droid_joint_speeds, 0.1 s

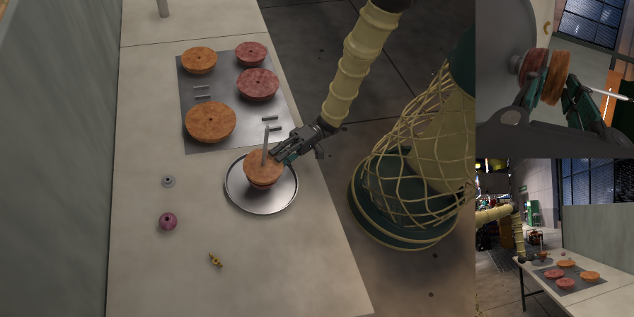R joints 106 -10 -2 108 1 89 -85, 824 -138 110, 99 13 -6, 6 0 100, 36. Torso joints 714. Base. Camera 1226 327 966, -28 -50 -82, -87 49 0

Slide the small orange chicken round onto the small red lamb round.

[0.01, 0.00, -0.02, 0.16, -0.01, 0.16, 0.02, 0.68, 0.000, 0.000, 0.000, 0.00]
